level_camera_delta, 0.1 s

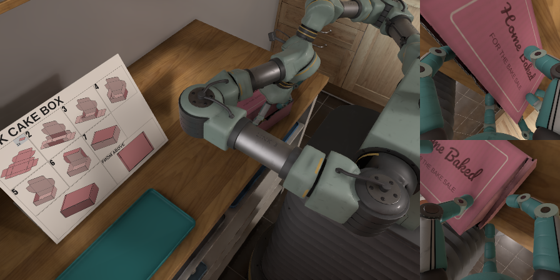R 234 726 818, -38 86 -34, 64 51 58, 56, tips 0 -36 147, 31 18 147, -31 18 146. L 161 723 708, -24 93 28, -60 -37 71, 108, tips 0 62 147, 53 -31 147, -53 -32 146. Base. Camera 1686, 1 78 62, 100 -1 0

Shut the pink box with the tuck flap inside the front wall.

R502507498500500499498t500502500i500500500m499500500 L505496494500500500497t500500500i499503500m500501500 B500500500
